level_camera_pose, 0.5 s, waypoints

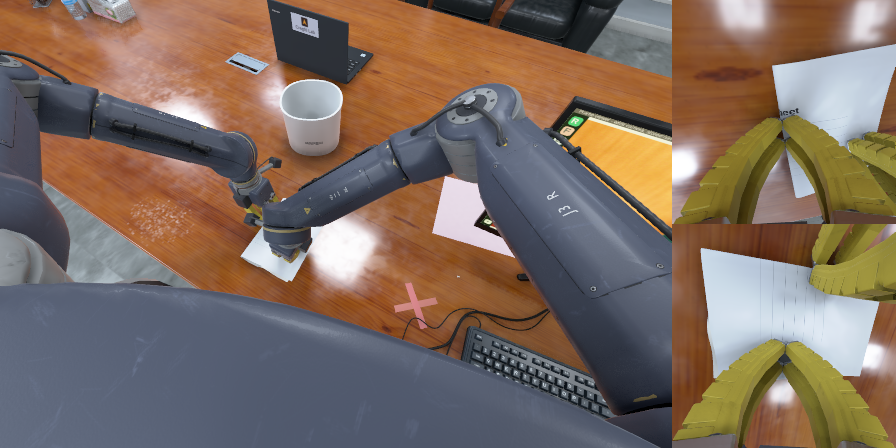R -112 709 347, -9 96 25, 46 -19 87, 0. L -188 712 436, 13 99 -7, 88 -15 -46, 0. Camera 718, 0 86 51, 100 0 0
R472677337491596525546481587000 L453678359513599493588485454000

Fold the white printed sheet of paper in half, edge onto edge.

R472677337489596526546482587000 L451674356514599493587484454000
